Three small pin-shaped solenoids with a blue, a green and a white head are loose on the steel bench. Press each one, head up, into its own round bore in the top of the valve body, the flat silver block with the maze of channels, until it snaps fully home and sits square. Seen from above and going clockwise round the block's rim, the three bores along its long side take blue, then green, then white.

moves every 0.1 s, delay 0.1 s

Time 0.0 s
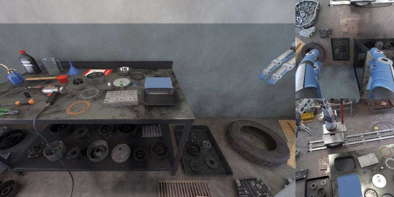C536 R619545338501600500400501500126t518426647i518574647m482574647r482426647e561475263

hold
B500504500
B500514500
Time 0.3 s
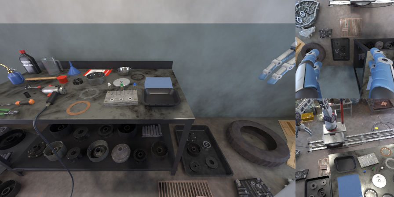C536 R619545338501600500400501500126t518426647i518574647m482574647r482426647e561475263

B500527500
B500541500
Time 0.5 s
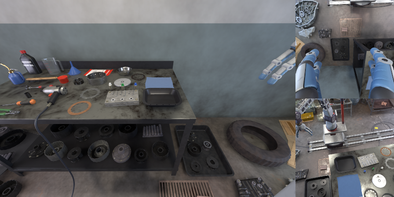C536 R619545338501600500400501500126t518426647i518574647m482574647r482426647e562475263

B500552500
B500560500
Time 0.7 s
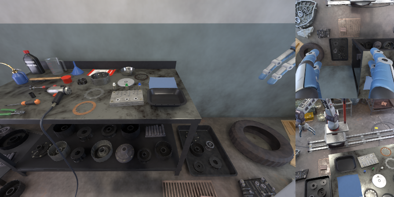C536 R619545338501600500400501500126t518426647i518574647m482574647r482426647e564475263

B500563500
B500564500
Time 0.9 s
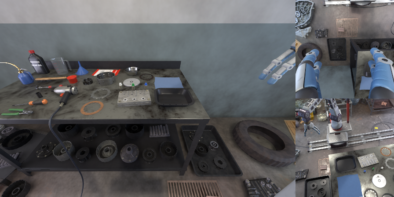C536 R619545338501600500400501500126t518426647i518574647m482574647r482426647e564475263

B500562500
B499557500
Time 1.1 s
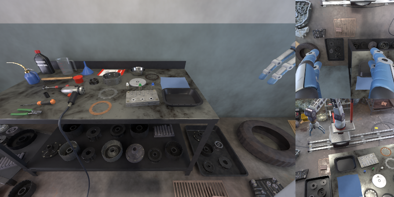C536 R619545338501600500400501500126t518426647i518574647m482574647r482426647e564475263

B499549500
B500538500
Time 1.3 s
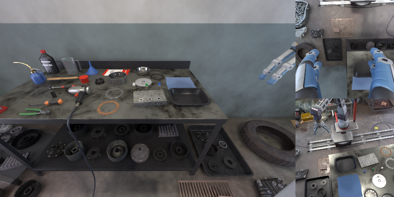C536 R619545338501600500400501500126t518426647i518574647m482574647r482426647e563475264

B501525500
B500511500
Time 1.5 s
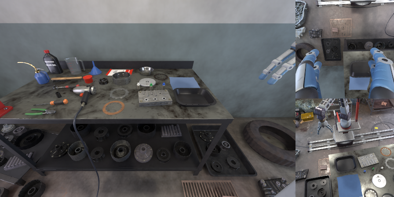C536 R619545338501600500400501500126t518426647i518574647m482574647r482426647e562475263

hold
hold
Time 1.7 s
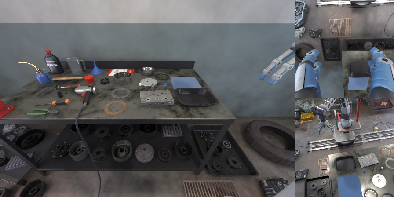C536 R619545338501600500400501500126t518426647i518574647m482574647r482426647e561475264

hold
hold
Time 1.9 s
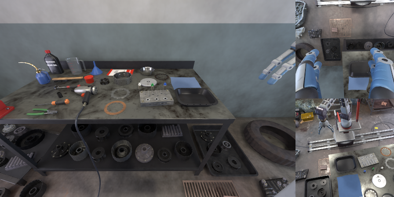C536 R619545338501600500400501500126t518426647i518574647m482574647r482426647e561475263

hold
R497501504t500503500i500497500m500497500r500503500
R492503510501500500500t500506500i500494500m500494500r500506500
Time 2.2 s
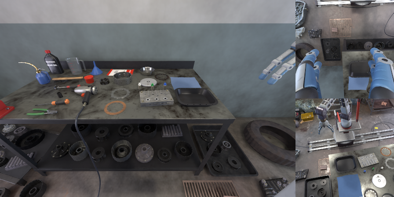C536 R619545338501600500400501500126t518426647i518574647m482574647r482426647e561475263

R484506519502500500500t500509500i500491500m500491500r500509500
R478508526503500500500t500510500i500490500m500490500r500510500
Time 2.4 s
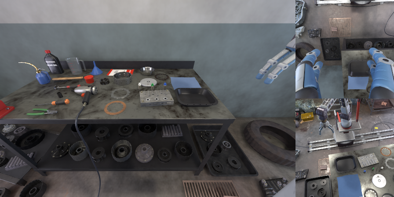C536 R617545341501600501400501500122t518431647i518569647m482569647r482431647e561475264

R471511535503500500500t500509500i500489500m500489500r500511500
R467513540504500500500t500507500i500489500m500489500r500511500
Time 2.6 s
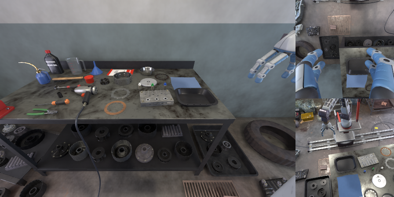C536 R612547347501600503400501500109t518437647i518562647m482562647r482438647e560475266

R465514543504500500500t500506500i500489500m500489500r500511500
R465513542504500500500t500505500i500489500m500489500r500511500
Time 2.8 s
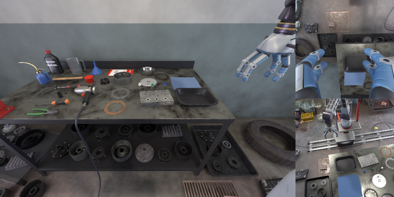C536 R605550356501600506400501500098t518442647i518556647m482556647r482444647e559476269

R465513542504500501500t500506500i500489500m500489500r500511500
R465513542505500501500t500507500i500489500m500489500r500511500
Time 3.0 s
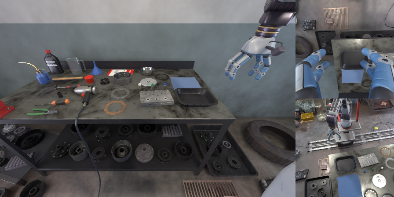C536 R597553365501600508400501500088t518445647i518549647m482549647r482451647e559477273

R465513543505500500500t500508500i500489500m500489500r500511500
R465513543505500500500t500509500i500489500m500489500r500511500
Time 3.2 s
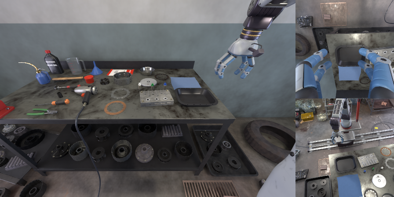C536 R590556374501599511400501500077t518450647i518543647m482543647r482457647e558478278

R465513543505500501500t500509500i500488500m500488500r500512500
R465513542504500501500t500509500i500488500m500488500r500512500
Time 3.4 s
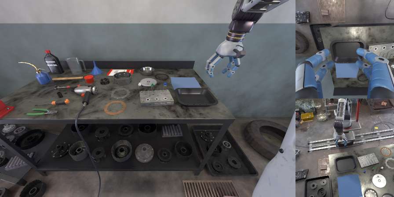C536 R582558383501599514400501500065t518455647i518536647m482536647r482464647e557480283

R465513542504500500500t500509500i500488500m500488500r500512500
R466513542505500500500t500509500i500494500m500494500r500506500
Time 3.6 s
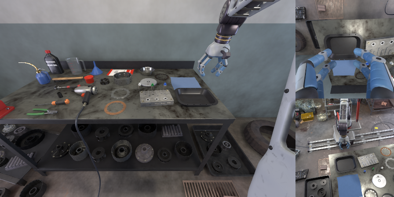C536 R575561392501599517400501500053t518461647i518529647m482529647r482471647e555482289

R466513542505500500500t500510500i500494500m500494500r500506500
R465513543505500500500t500511500
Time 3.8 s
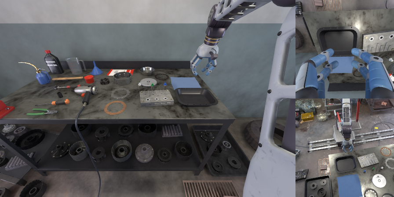C536 R568564401501598520400501500042t518466647i518525647m482525647r482475647e553485295

R465514543505500500500t500502499i500497499m500497499r500503499
R465513542504500501500t500509498i500487496m500487496r500513496
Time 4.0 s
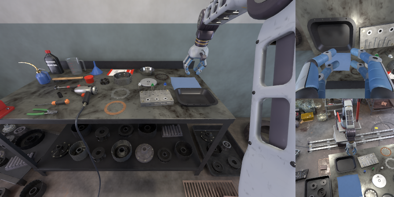C536 R560567410501597523400501500033t518473647i518522647m482522647r482478647e551489301

R466515542504500501500t500502500i500500499m500500499r500500499
R466516542504500500500t500504501i500502501m500502501r500498501
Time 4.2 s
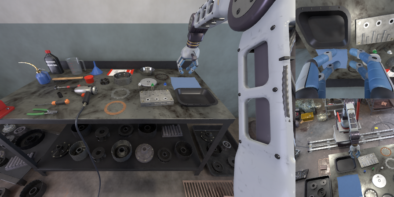C536 R552569419500597525400500501025t518476646i518517645m482517645r482483645e549494308

R467519542504500500500t500501501
R468522542505500500500i500503501m500503501r500497501
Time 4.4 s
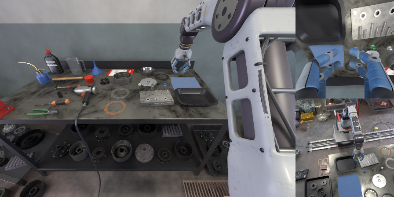C536 R545573428501596528400501500027t518477647i518520646m482520646r482480646e546499315

R471527539505500500500
R475531536505500500500
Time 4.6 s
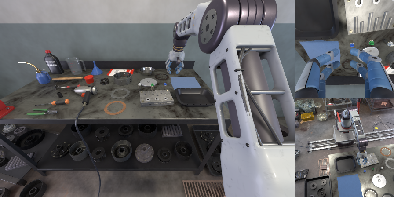C536 R539578437501595531400500501028t518478647i518521647m482521647r482479647e543506322

R481533529
R488532522
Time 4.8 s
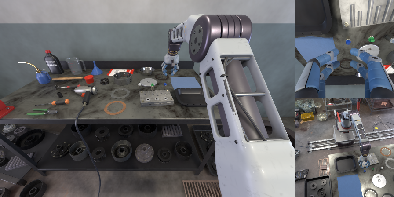C536 R534585444501594533400500501028t518478647i518522647m482522647r482478647e540514328

R493525513
R497517507
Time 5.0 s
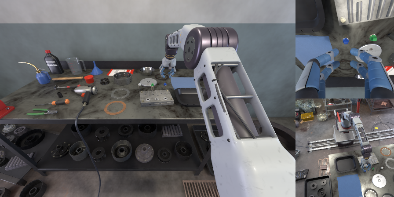C536 R531591448501594533400500501028t518478647i518522647m482522647r482478647e538520332

R500506503
R501503501
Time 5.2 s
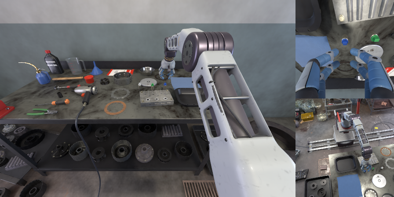C536 R531594449501594534400500501028t518478647i518522647m482522647r482478647e538523334

hold
hold
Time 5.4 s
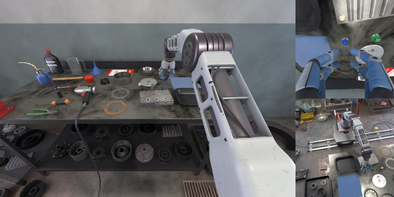C536 R531594449500594534400500500028t518478647i518522647m482522647r482478647e538523334

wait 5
R500503501t500503499i500497499m500497499r500503499
R500508502t500507498i500491498m500491498r500509498
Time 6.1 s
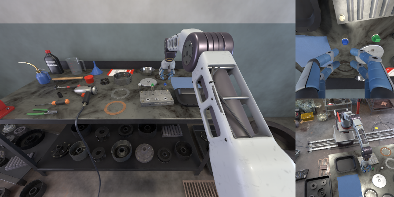C536 R531594449500594534400500500028t518478647i518522647m482522647r482478647e538523334

R499515503500499500500t500502499i500497499m500497499r500503499
R499519504t500499501i500501501m500501501r500499501
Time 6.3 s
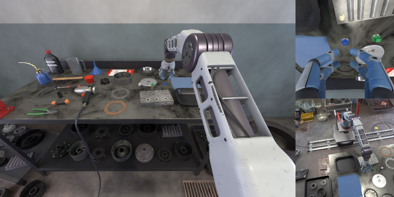C536 R531596449500594534400500500023t518481646i518519646m482519646r482481646e538524334

R499519503t500497501i500504501m500504501
R499517502r500497501
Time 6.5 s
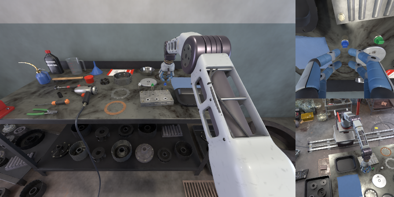C536 R531599450500594534400500500020t518481646i518517646m482517646r482482646e538526336

R499512501
R500510501
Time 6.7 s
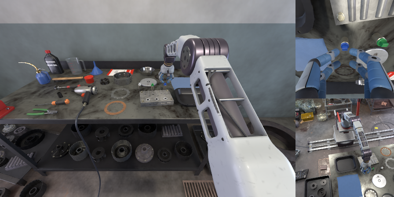C536 R531603450500594534400500500024t518480647i518520646m482520646r482480647e538527336

R500505500
hold
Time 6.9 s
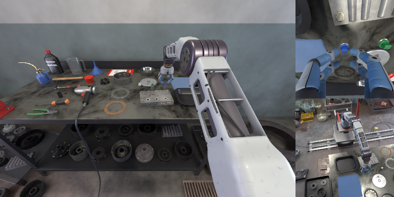C536 R531605451500594534400500500025t518480647i518520646m482520646r482480647e538528337

hold
Rt500502500i500499500m500499500r500502500
Rt500505500i500495500m500495500r500505500
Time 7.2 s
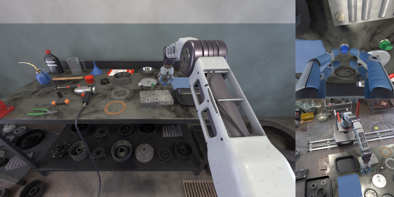C536 R531606451500594534400500500025t518480647i518520646m482520646r482480647e538528337

Rr500505500
Rt500505500i500495500m500495500r500505500
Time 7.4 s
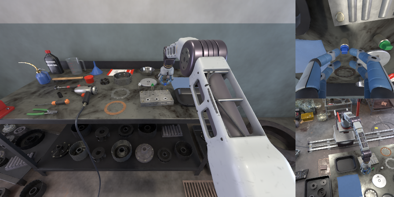C536 R531606451500594534400500500019t518483647i518518647m482518647r482482647e538528337

Rt500505500i500495500m500495500r500505500
Rt500505500i500495500m500495500r500505500
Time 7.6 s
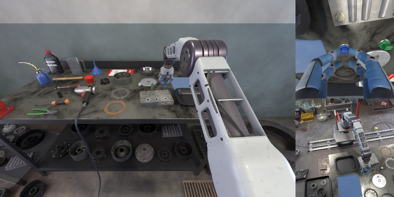C536 R531606451500594534400500500015t518485647i518516647m482515646r482485647e538528337

Rt500499500i500500499m500495500r500505500
Ri500500499m500495500r500506500
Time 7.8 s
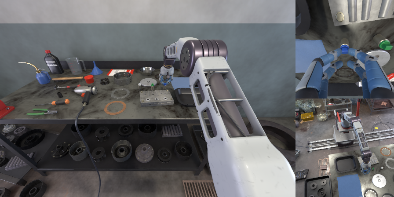C536 R531605451500594534400500500012t518487647i518515647m482512647r482488647e538528337

Rm500495500r500506500
Rm500495500r500506500
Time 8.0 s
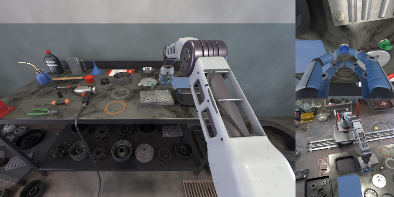C536 R531606451500594534400500500014t518485647i518515646m482510647r482491647e538528337

Rt500501500m500497500r500502500
Rt500507497i500492497m500492496r500508495
